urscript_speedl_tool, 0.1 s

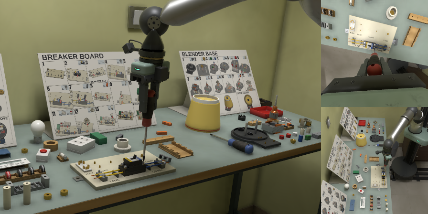R -8 298 1068, 1 100 0, 59 0 81, 33. Camera 500, 2 27 96, 100 -9 0

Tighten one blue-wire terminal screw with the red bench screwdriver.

speedl(in_tool([0.002, -0.007, 0.001, -0.01, 0.01, -1.76]), a=5)
rq_move(254)
